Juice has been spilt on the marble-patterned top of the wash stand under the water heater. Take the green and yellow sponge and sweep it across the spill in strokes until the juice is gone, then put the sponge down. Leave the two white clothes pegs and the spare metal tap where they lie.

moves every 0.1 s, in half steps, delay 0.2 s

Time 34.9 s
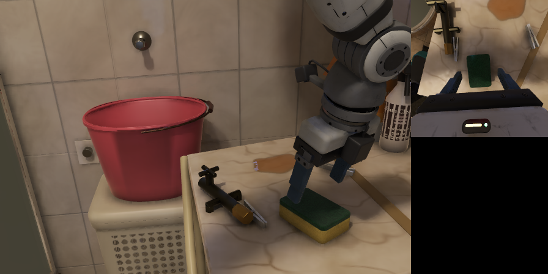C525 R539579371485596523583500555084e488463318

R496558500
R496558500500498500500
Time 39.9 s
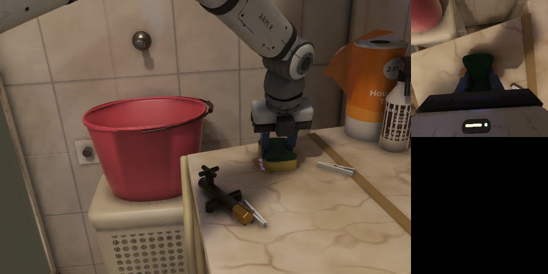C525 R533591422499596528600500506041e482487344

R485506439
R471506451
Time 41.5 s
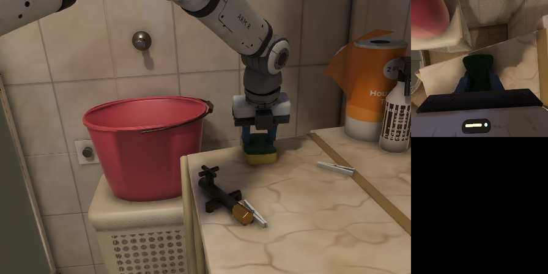C525 R524591434498596528600500506041e477492351

R503426481500490500500
R507420456500484500500
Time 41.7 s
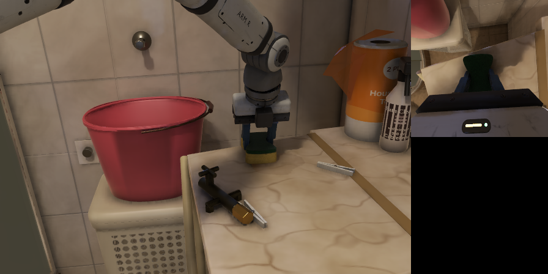C525 R524587434498596527600500507041e476489350

R516438428500480500500
R520468407500478500500
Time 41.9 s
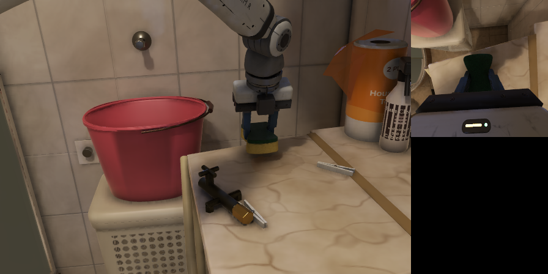C525 R525579430497596527599500512041e476482347

R523492395500478500500
R524498392500480500500
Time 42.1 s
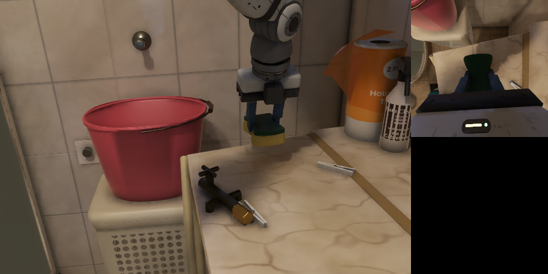C525 R527575421495596527598500520041e477475342

R522500391500480500500
R522500393500480500500
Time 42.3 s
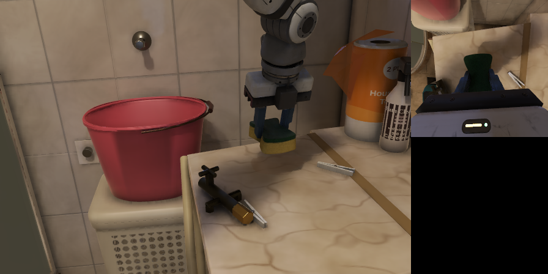C525 R529574410493596527596500527041e479470336

R522502393500478500500
R522504393498478501500
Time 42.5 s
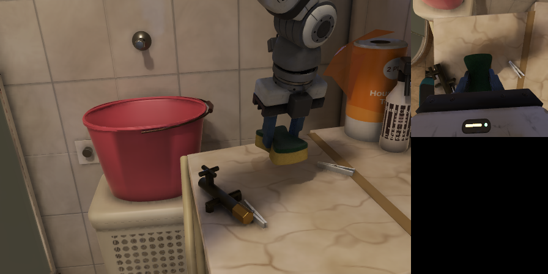C525 R532574399491596527594499534041e481466331

R523512395498480501500
R522524402500480500500
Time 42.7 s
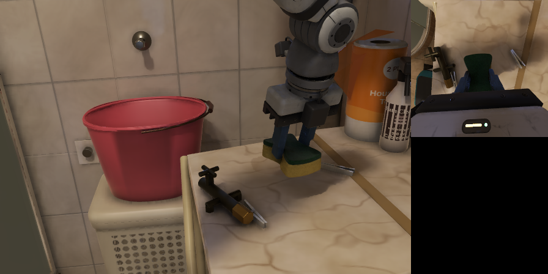C525 R535574386488596525590500543041e483463325

R516552424500480500500
R510574450500480500500
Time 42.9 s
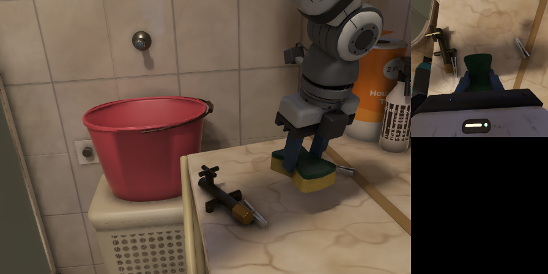C525 R536576378487596525588499548041e486462321

R502576478498486501500
R501556493
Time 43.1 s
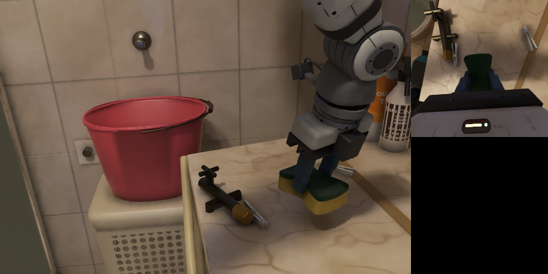C525 R538585372485596524583500555041e489465320

R499530498
hold
